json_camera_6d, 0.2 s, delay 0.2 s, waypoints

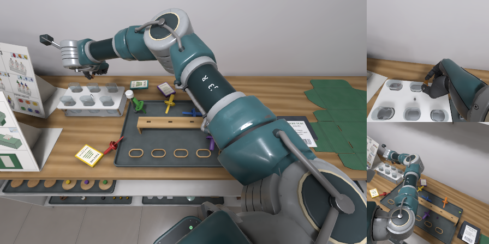R -384 -199 680, -45 42 79, 27 -78 57, 6, tips 16 31 124, 16 60 125, 7 44 71, -10 41 62, -22 39 56. Base. Head -34 54. Camera 1481, 0 -58 -82
{"arm": {"position": [-0.384, -0.199, 0.680], "rotation": [-0.852, -0.469, -0.234, 0.273, -0.778, 0.565], "gripper": 0.006, "thumb": [0.016, 0.031, 0.124], "index": [0.016, 0.060, 0.125], "middle": [0.007, 0.044, 0.071], "ring": [-0.010, 0.041, 0.062], "little": [-0.022, 0.039, 0.056]}, "base": [0.000, 0.000, 0.000], "head": [-0.601, 0.950]}

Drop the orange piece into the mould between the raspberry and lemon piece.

{"arm": {"position": [-0.411, -0.198, 0.699], "rotation": [-0.861, -0.414, -0.297, 0.187, -0.799, 0.572], "gripper": 0.000, "thumb": [0.016, 0.034, 0.123], "index": [0.016, 0.058, 0.125], "middle": [0.007, 0.044, 0.071], "ring": [-0.010, 0.040, 0.063], "little": [-0.021, 0.039, 0.057]}, "base": [0.000, 0.001, 0.000], "head": [-0.601, 0.950]}
